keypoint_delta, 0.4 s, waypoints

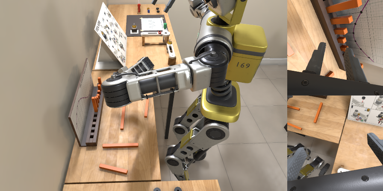R 85 392 1082, -51 82 -27, -47 -1 88, 110. L -140 654 723, -71 70 3, -60 -62 51, 34. Base. Camera 769, 0 69 72, 100 0 0

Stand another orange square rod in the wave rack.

R500500500 L513505530493491479503502529 B500500500
